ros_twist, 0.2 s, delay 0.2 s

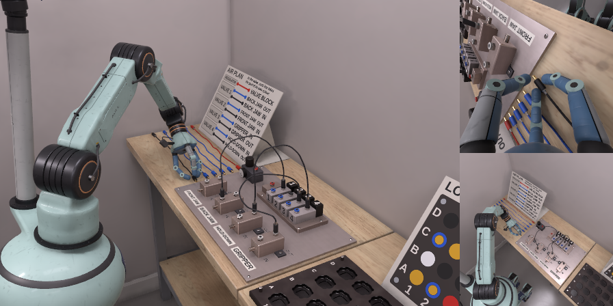R 412 162 15, -11 -70 -70, 11 69 -71, 22, tips 0 -19 146, 16 9 146, -16 9 146. Camera -279 -1015 755, 53 73 -44, 81 -59 -2

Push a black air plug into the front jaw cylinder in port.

twist: {linear: {x: -0.005, y: 0.000, z: -0.004}, angular: {x: -0.06, y: 0.02, z: 0.01}}
gripper: {position: 0.021}
thumb: {thumb_x: 0.000, thumb_y: 0.000, thumb_z: 0.000}
index: {index_x: 0.000, index_y: 0.000, index_z: 0.000}
middle: {middle_x: 0.000, middle_y: 0.000, middle_z: 0.000}
